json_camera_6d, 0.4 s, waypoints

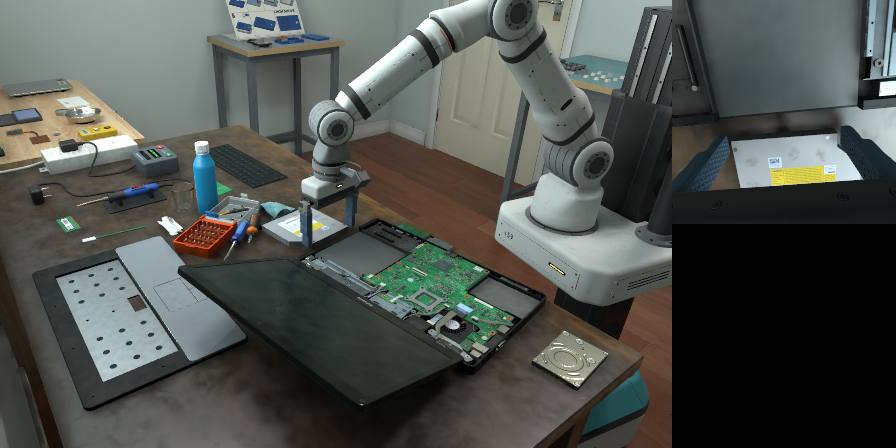R -13 12 1049, -2 87 49, -71 33 -63, 110. Base. Camera 546, 2 -87 -49
{"arm": {"position": [-0.013, 0.012, 1.049], "rotation": [0.708, 0.358, -0.609, -0.706, 0.333, -0.625], "gripper": 0.110}, "base": [0.000, 0.000, 0.000]}

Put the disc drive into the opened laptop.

{"arm": {"position": [-0.013, 0.017, 1.051], "rotation": [0.706, 0.358, -0.611, -0.708, 0.330, -0.624], "gripper": 0.110}, "base": [0.000, 0.000, 0.000]}
